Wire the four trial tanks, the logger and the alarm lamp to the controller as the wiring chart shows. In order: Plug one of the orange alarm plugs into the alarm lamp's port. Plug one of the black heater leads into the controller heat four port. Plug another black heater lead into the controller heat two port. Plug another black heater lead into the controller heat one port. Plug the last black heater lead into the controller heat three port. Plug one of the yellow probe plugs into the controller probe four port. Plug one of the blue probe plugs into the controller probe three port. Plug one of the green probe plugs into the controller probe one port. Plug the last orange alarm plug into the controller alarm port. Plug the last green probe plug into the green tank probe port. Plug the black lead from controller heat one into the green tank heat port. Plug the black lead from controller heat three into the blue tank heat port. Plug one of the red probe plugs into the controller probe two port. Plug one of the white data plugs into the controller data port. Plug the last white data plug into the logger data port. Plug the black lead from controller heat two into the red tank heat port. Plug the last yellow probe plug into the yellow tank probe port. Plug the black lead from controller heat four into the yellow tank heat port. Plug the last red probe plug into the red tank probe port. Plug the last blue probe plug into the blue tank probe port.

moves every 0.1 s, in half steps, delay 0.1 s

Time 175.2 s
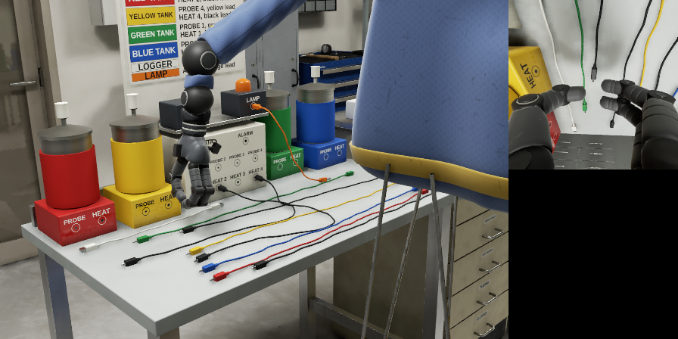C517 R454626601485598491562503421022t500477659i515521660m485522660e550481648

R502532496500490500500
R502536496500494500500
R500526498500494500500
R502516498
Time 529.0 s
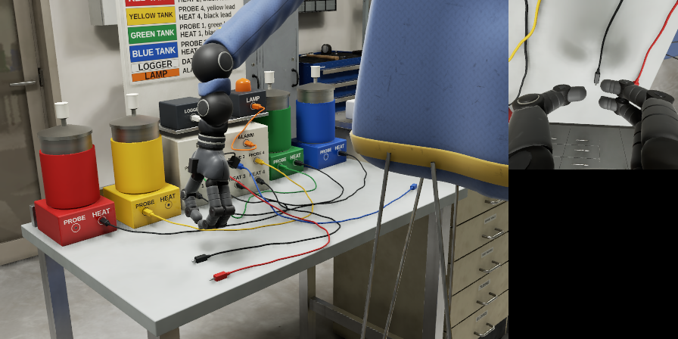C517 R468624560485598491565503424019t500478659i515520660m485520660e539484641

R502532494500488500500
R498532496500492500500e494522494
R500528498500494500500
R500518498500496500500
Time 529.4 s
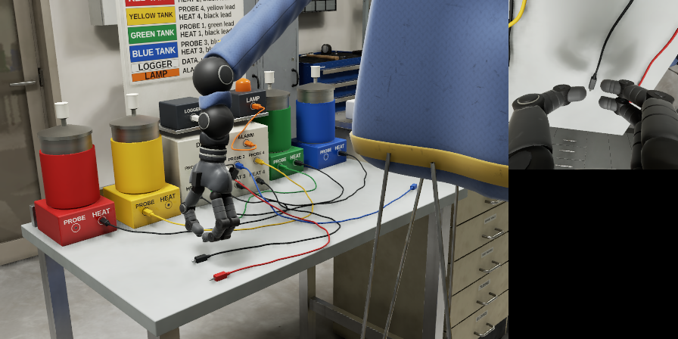C517 R469632559486598489573502432019t500478659i515520660m485520660e538489640

R500508498500498500500
R500502498
hold
hold
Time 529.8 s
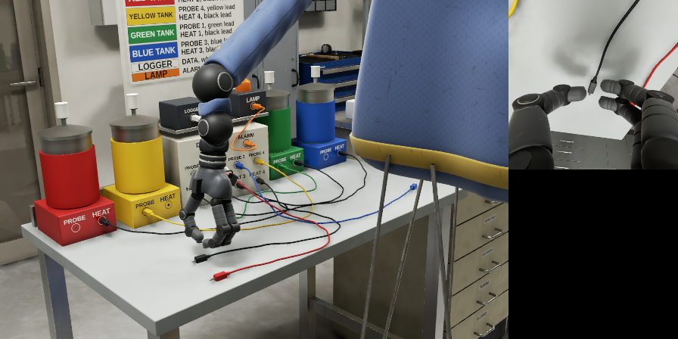C517 R469635559487598488575502433019t500478659i515520660m485520660e538490640

hold
R500502496500502500500
R500508494500504500500
R500512494502506500500
R500516494502508500500
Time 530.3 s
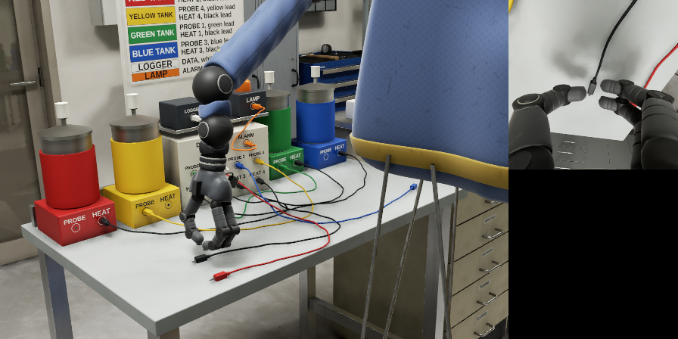C517 R469636559487598489573502432019t500478659i515520660m485520660e538492640

R500518494500510500500
R502518496500510500500
R500514498
R500512498e498508498
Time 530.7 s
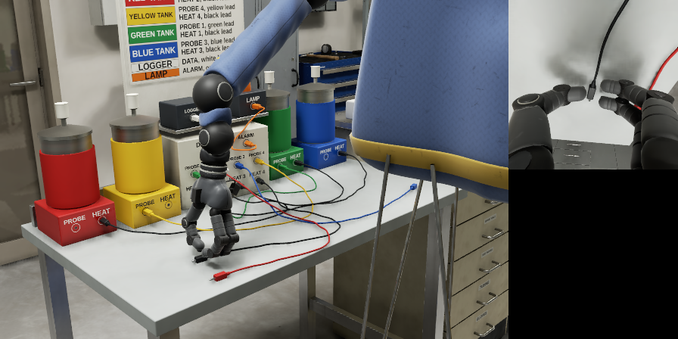C517 R469640559486599490568502427019t500478659i515520660m485520660e537495639

R500510498
R500506498
R502504498
hold
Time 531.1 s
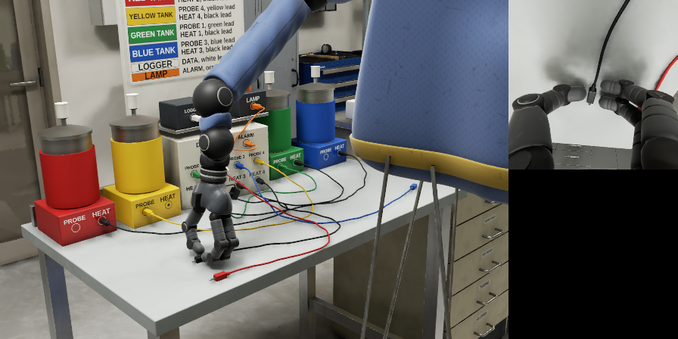C517 R469642559486599490568502427019t500478659i515520660m485520660e537497638

hold
hold
R496498494
R494496494
hold
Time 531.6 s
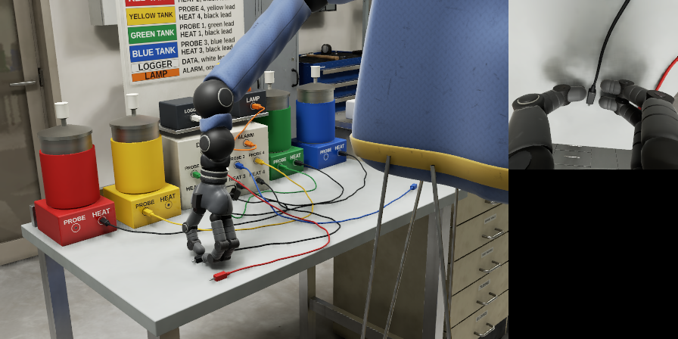C517 R469643558486598490568502427019t500478659i515520660m485520660e536497638

hold
hold
Rt500506500i500495500m500495500
R500498496
Ri500495500m500495500
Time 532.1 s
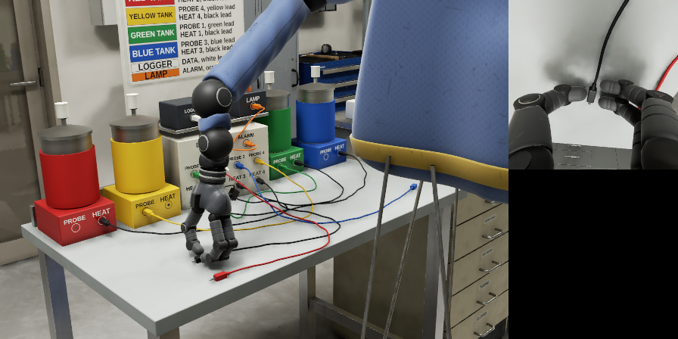C517 R468643558486598490568502427015t500481659i515518660m485518660e536497638

Rt500504500i500495500m500495500
R500498498i500495500m500495500
Rt500499500i500495500m500495500
Rt500501499i500498499m500498499
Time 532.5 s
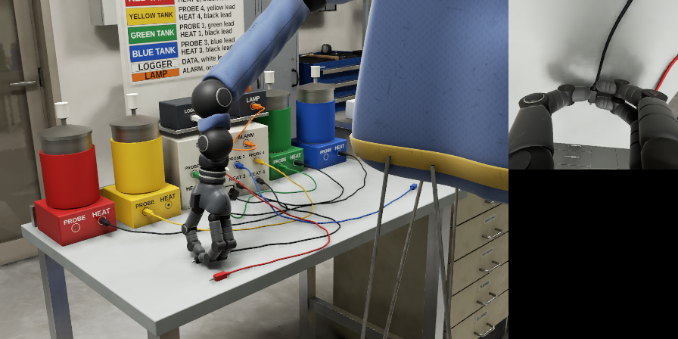C517 R468642558486598490568502427006t500484659i515513661m485513661e536497638

Rt500504498i500497498m500497498
hold
Rt500504498
hold
Rt500504497i500497498m500497498
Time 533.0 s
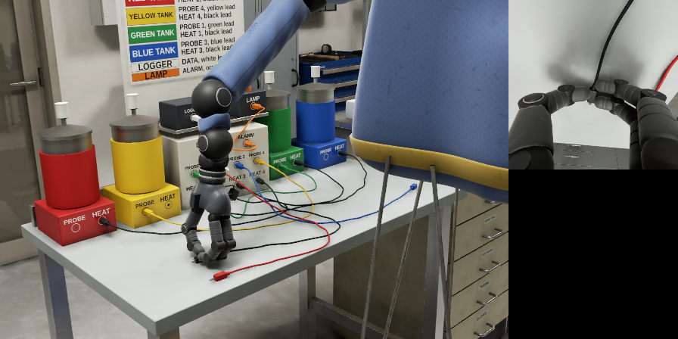C517 R468643558486598490568502427006t500484659i515513660m485512660e536497638

Rt500505497i500496498m500496498
hold
hold
Rt500506497i500495498m500495498
hold
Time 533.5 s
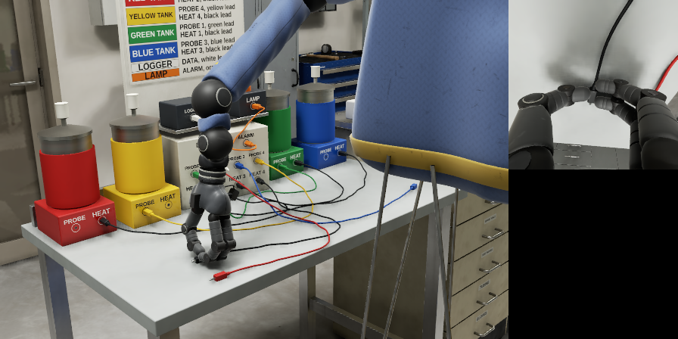C517 R468643558486598490568502427005t500484659i515512660m485513660e536497638

hold
Rt500508496i500494497m500494497
hold
hold
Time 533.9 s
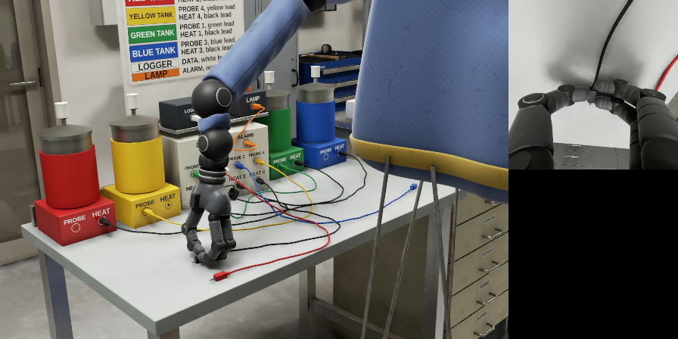C517 R468642558486598490568502427005t500485659i515512660m485513660e536497638

hold
hold
hold
hold
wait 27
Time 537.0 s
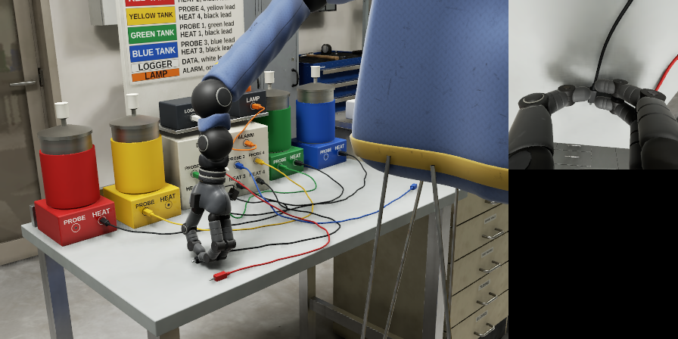C517 R468642558486598490568502427004t500485659i515512660m485513660e536497638

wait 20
R500496498
R500490496
R500482496
R500476498
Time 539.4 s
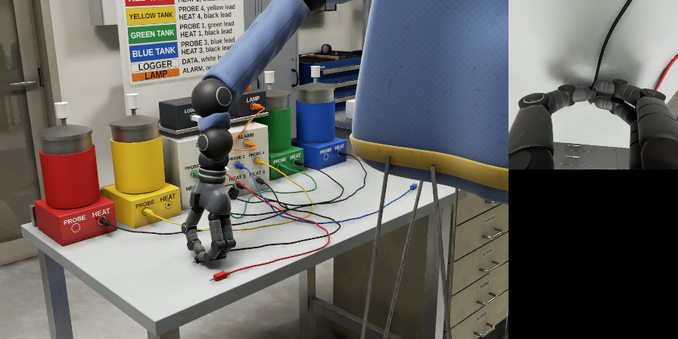C517 R468642558486598490568502427004t500485659i515511660m485513661e536497638

R500470500500506500500
R498464500500514500500
R496458504502524500500e502476504
R494454508502530500500
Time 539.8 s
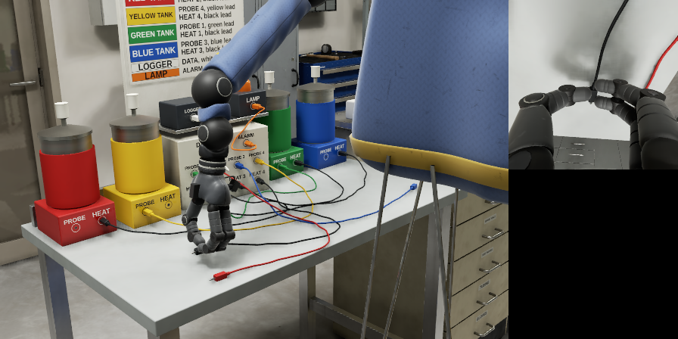C517 R468636558485598490565502424004t500486658i515511660m485513661e537494639

R490452514502532500500
R488454520502532500500
R486462522502534500500
R486474524502534500500
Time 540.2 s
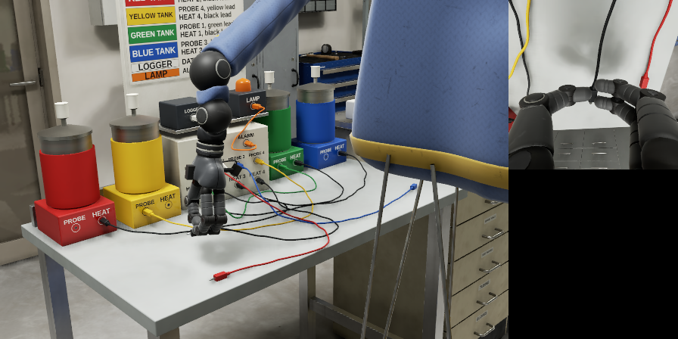C517 R466626562483598495545503411003t500486658i515511660m485513661e538488641

R486484524502532500500i500494497m500492497e500492500
R488490524502532500500
R493494526504532498500
R495496530504534500500
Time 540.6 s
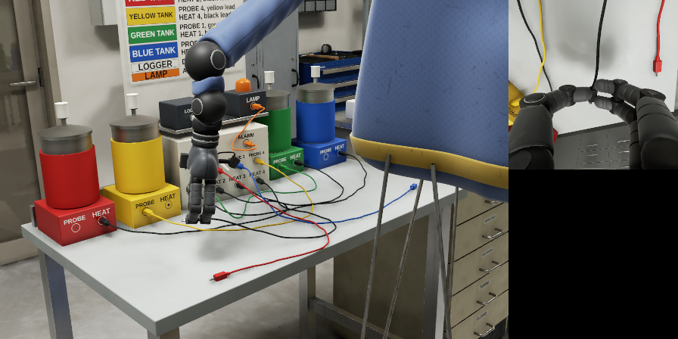C517 R463623568483598500521504402003t500486658i515511660m485512661e539486641

R495496532502534500500
R495496534502532500500
R493496534504532500500
R493496534504534500500e502500504
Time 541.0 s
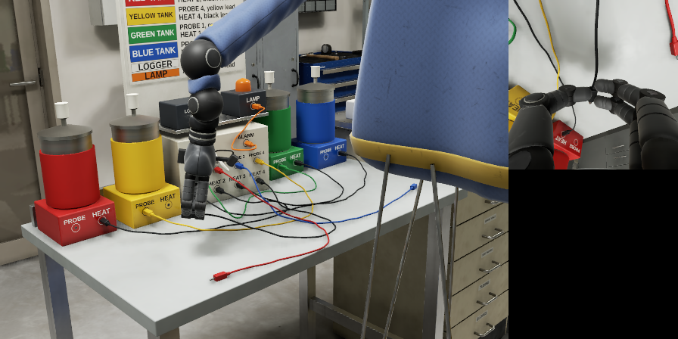C517 R462622576484599506496505400003t500486658i515511660m485512661e540487642

R491494536502534500500
R491494542502532500500
R489496542502532500500
R491500544504534500500
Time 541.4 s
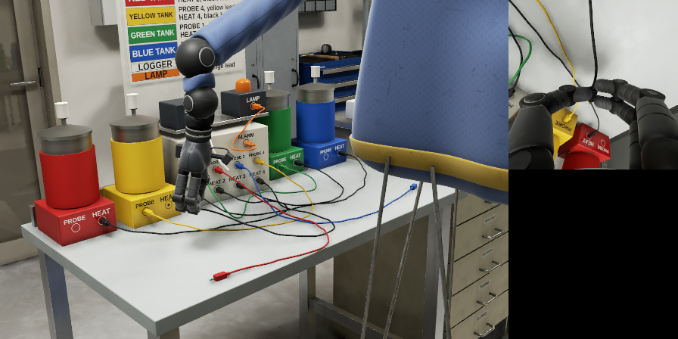C517 R460621585486598511472507404003t500486658i515511660m485512661e541487642

R489506548504530500500e502506502
R487514552502526500500
R485524556502526500500
R483532560502526500500
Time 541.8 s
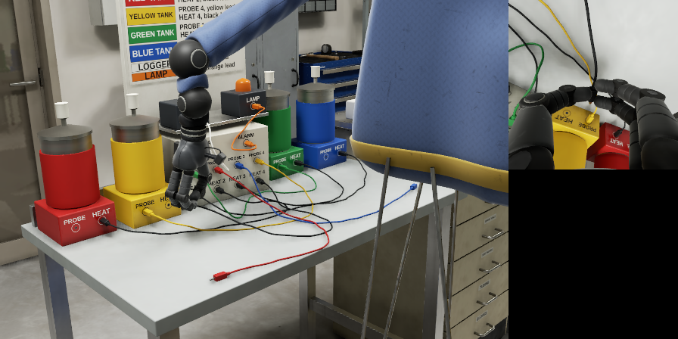C517 R458623596489598515451508413003t500486658i515511660m485512661e541489642

R479532556502524502500e498524496
R477528548502522502500
R477522538502516500500
R477516528502508500500
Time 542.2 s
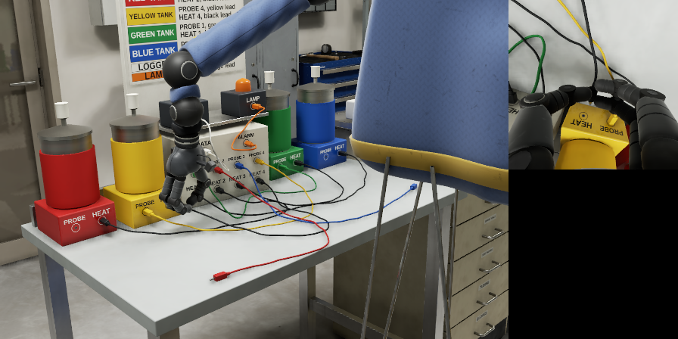C517 R453631609492598517436508424003t500486658i515511660m485512661e541493642

R478508520
R486504516
R492500510
R494498506
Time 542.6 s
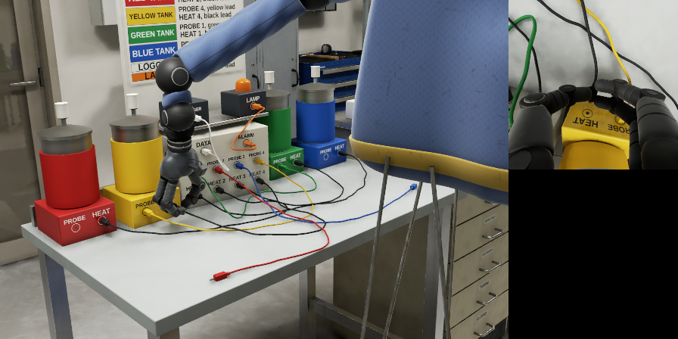C517 R449634614493598518433509426003t500486658i515511660m485512661e539496640

hold
hold
hold
R498498500
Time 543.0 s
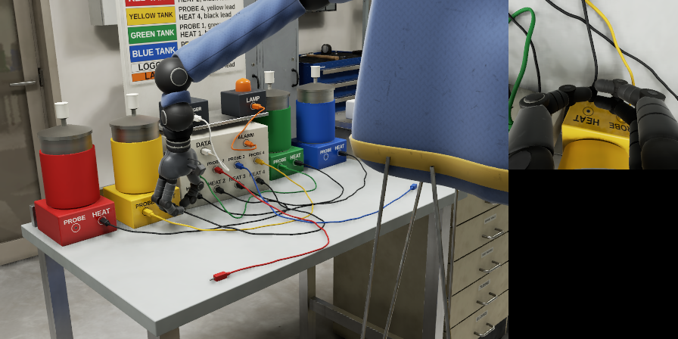C517 R448634615493598518433509426003t500486658i515511660m485512661e539496640

R496496502
R494496502
R494494504
R492494506500502500500
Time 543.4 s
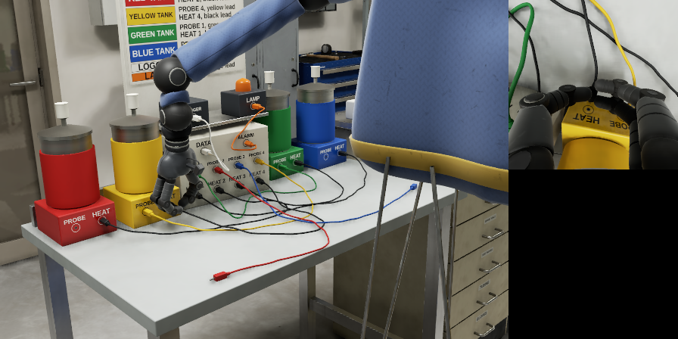C517 R447634616493598518433509426003t500486658i515511660m485512661e539496640

R492494506
R494496504
R494498504
R494498504
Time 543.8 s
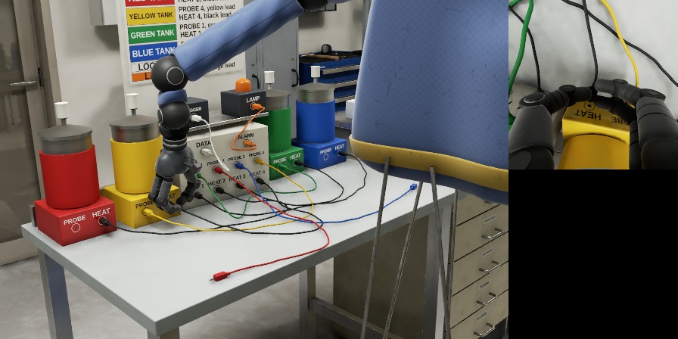C517 R445633618493598518433509427003t500486658i515511660m485512661e538496640

R496496502
R496496502
R496496502
hold
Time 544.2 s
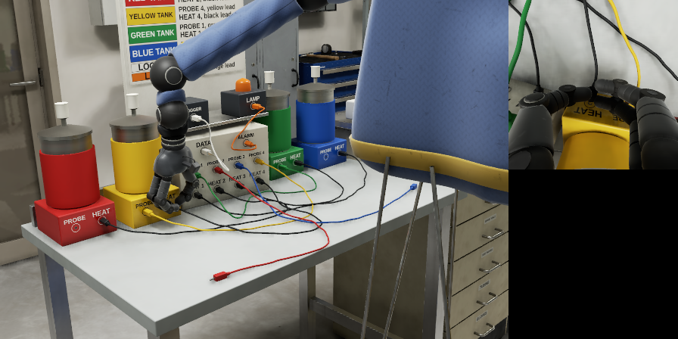C517 R444633619493598518433509427003t500486658i515511660m485512661e538496639

R498496500
R498496500
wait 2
Rt500511494i500490495m500489493
Rt500514492i500488493m500487492
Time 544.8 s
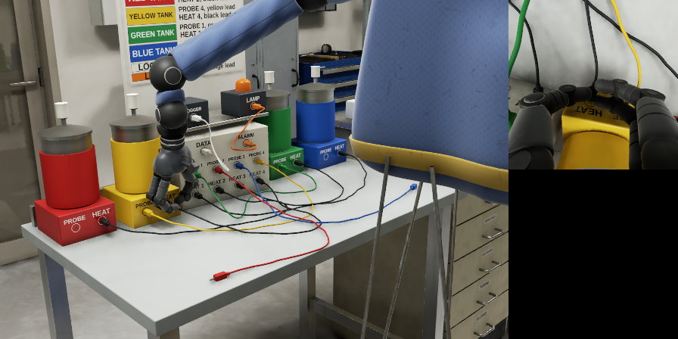C517 R444633620493598518433509427003t500486658i515511660m485512662e538496639

hold
R498498500e498498498
Ri500487493m500486491
R496498500
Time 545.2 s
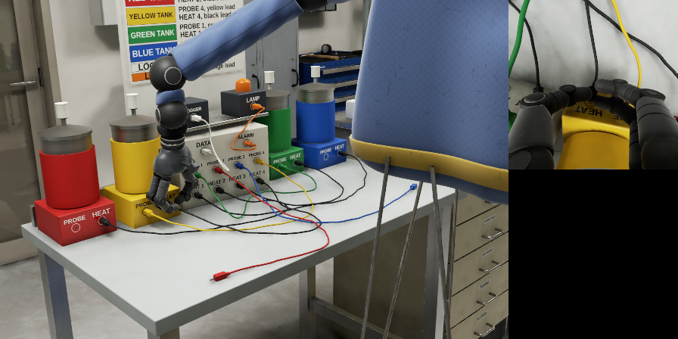C517 R444633620493598518433509427003t500487658i515511661m485512662e538496639

R496498502
R496498504
R494498504
R494498504
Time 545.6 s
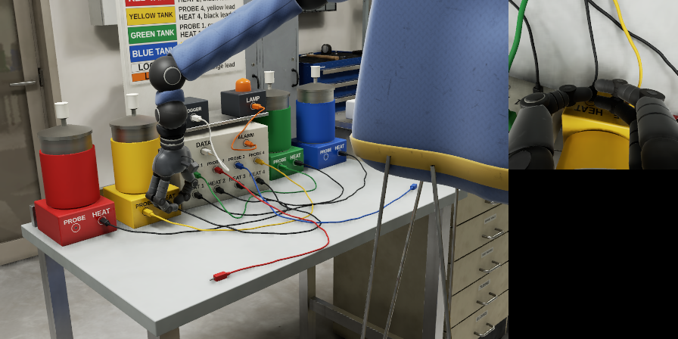C517 R444633620493598518433509427002t500487658i515511661m485512662e537496639

R494498504
R494498504
R494498504
R494498504
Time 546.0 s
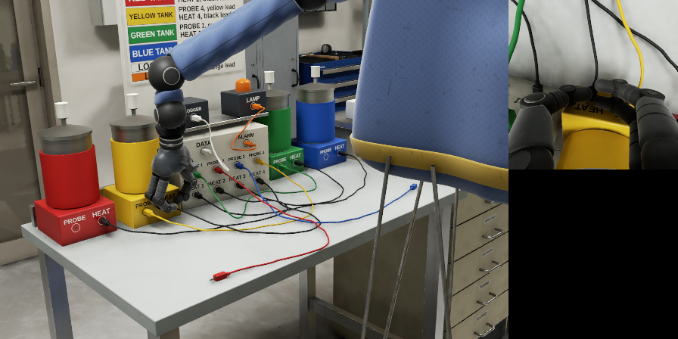C517 R443633621493598518433509427002t500487658i515511661m485512662e537496639

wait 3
Rt500511493i500490494m500488493
Rt500509496i500492496m500491495
R498498502t500507497i500494497m500492496
Rt500505497i500495497m500493496
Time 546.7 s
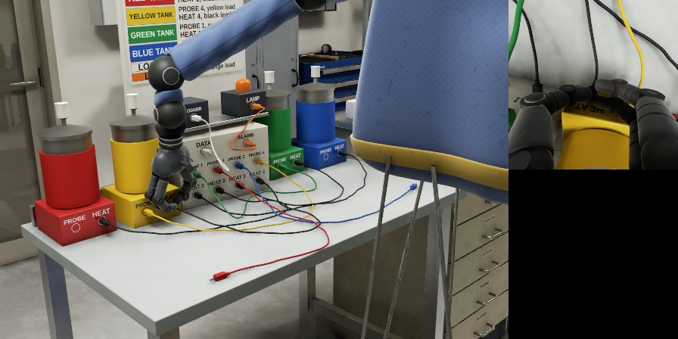C517 R443633621493598518433509427003t500487658i515511661m485512662e537496639

R498498500t500504498m500494496
Ri500496498m500495497
Rt500503499
Ri500497498
R500498498m500496497
R502498498
R502498496t500502499
R502498494
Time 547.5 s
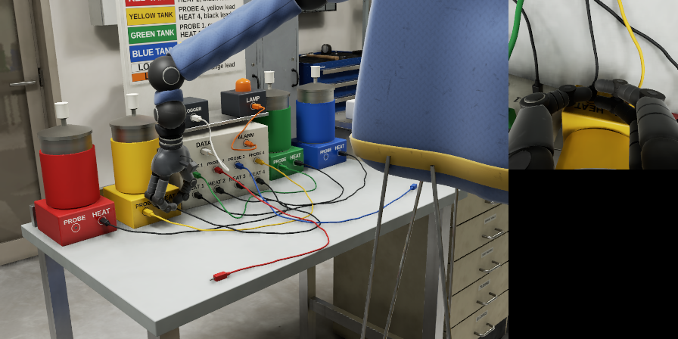C517 R443633622493598518433509427003t500486658i515511661m485513662e537496639

Ri500497499
Rm500496498
Ri500498499
hold
Rm500497498
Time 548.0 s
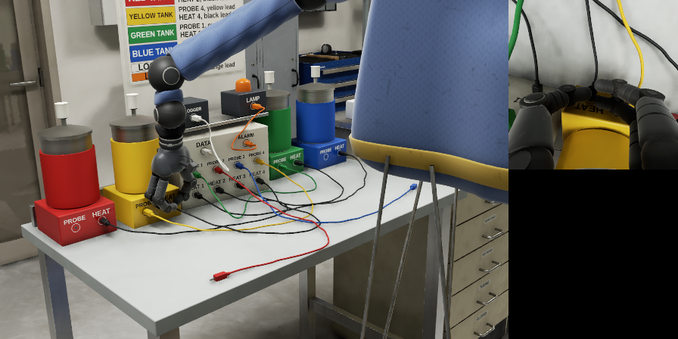C517 R443633621493598518433509427003t500486659i515511661m485512662e537496639

Rt500501500i500499500m500499500
Rt500499500i500501500m500501500
Rt500498500i500502500m500503500
R502498496t500496500i500504500m500504500
Rt500495500i500505500m500505500
Rt500495500i500508500m500507499
Rt500496500m500505499
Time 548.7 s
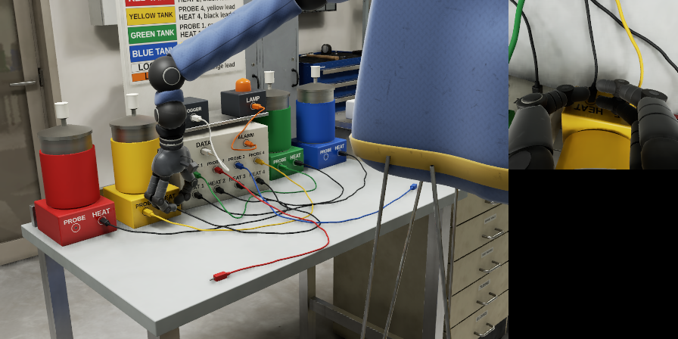C517 R443634621493598518433509427010t500482659i515514661m485516662e537496639

Rm500503499
hold
Rm500500499
hold
R500496498
R502492498
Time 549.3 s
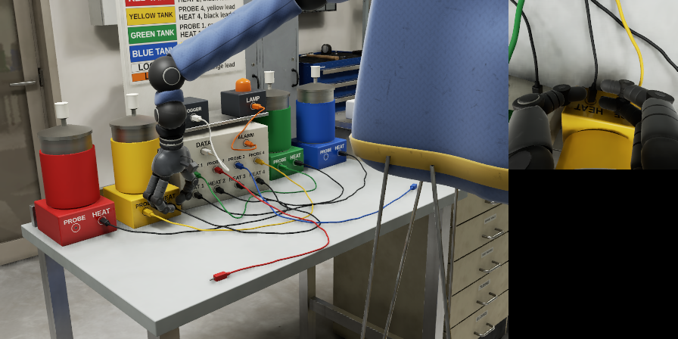C517 R443634621493598518433509427020t500478659i515520661m485520660e537496639

R504486496
R504482492
R506476490
R508470486
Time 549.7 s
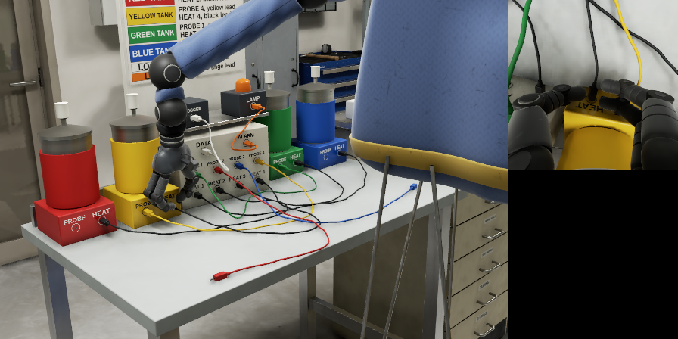C517 R444632620493598518433509427020t500478659i515521661m485520660e538495640

R512466476500498500500
R511462450500494500500e496476500
R513460428500488500500
R514468420500482498500
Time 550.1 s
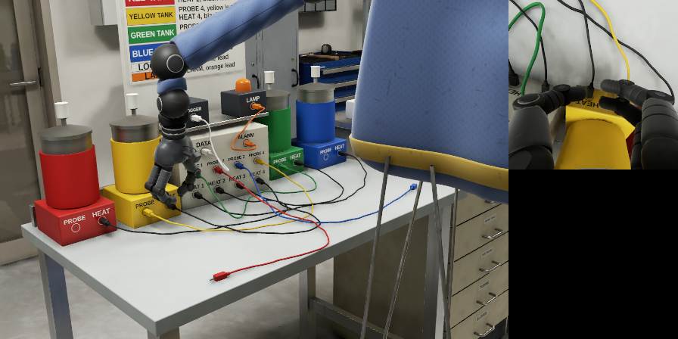C517 R446625615492598518434508425020t500478659i515521661m485520660e539490641

R516476424498476498500
R523486430498472498500
R527492437498468500500
R525494443498466500500e506494504
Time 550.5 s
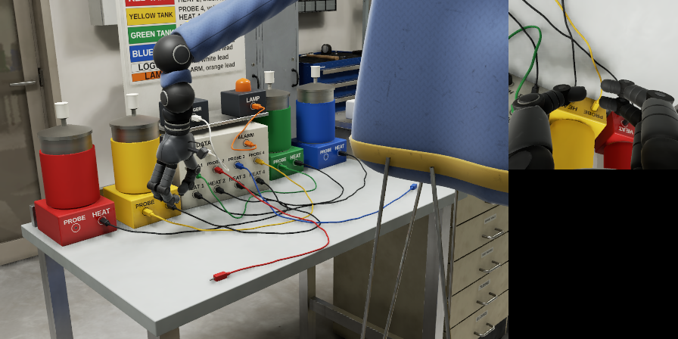C517 R449620599490598516448508415020t500478659i515521661m485520660e537487640

R525492447496466498500
R523492448498466498500
R523494450498468500500
R525492449498468500500e508492508
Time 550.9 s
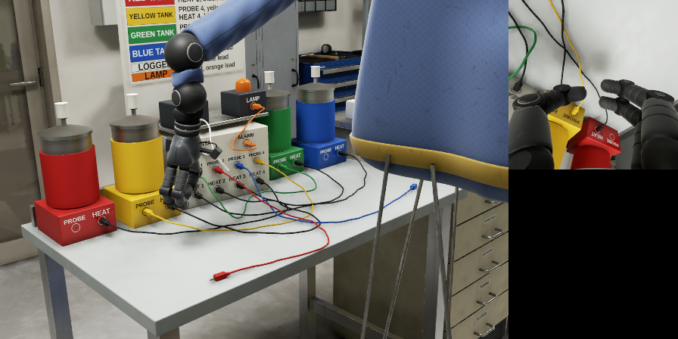C517 R455619587486598512471507405020t500478659i515521661m485520660e538485641

R527492449498466500500
R527494449498466500500
R529496449498466498500
R529498445496466498500
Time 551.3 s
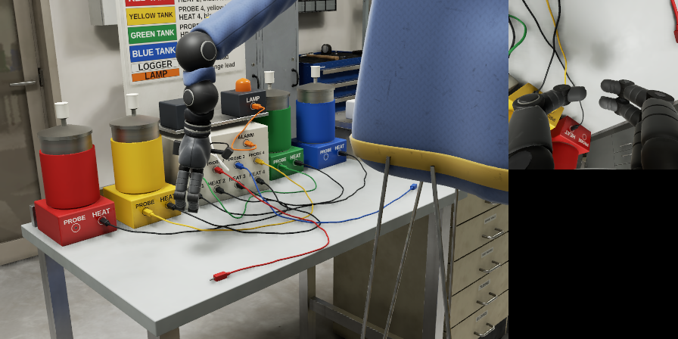C517 R460618577483598507496507400020t500478659i515521661m485520660e539484641

R529498439496466500500e498500500
R531502433498468500500
R536504423498466500500
R538504417498466500500
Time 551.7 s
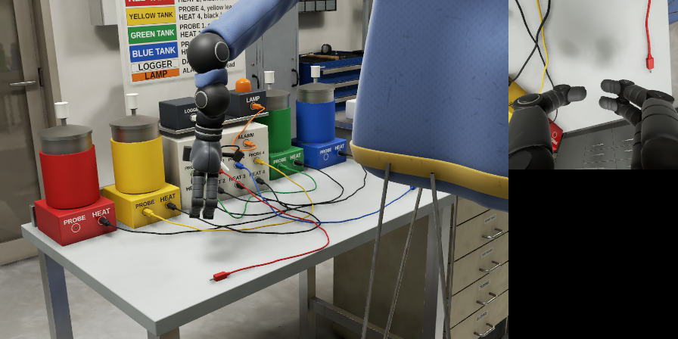C517 R467618564483598501521505402020t500478659i515521661m485520660e538484640

R542512413498466498500e476516482
R540516415498466498500
R538520421498466500500
R533524437498466500500
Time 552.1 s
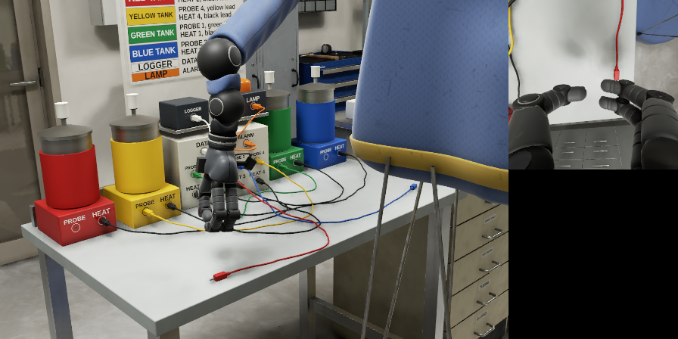C517 R475620546484599496545504411020t500478659i515521661m485520660e532486636

R525522455498468500500e494518496
R516526476498476500500
R506532490498484500500
R502534496498490500500
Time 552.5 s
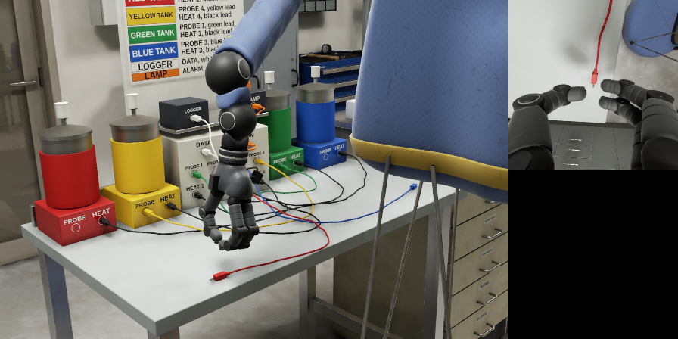C517 R481626536485598491564503423020t500478659i515521661m485520660e529492633

R502534496500492500500
R500526498500494500500
R500516498
R500506498500498500500
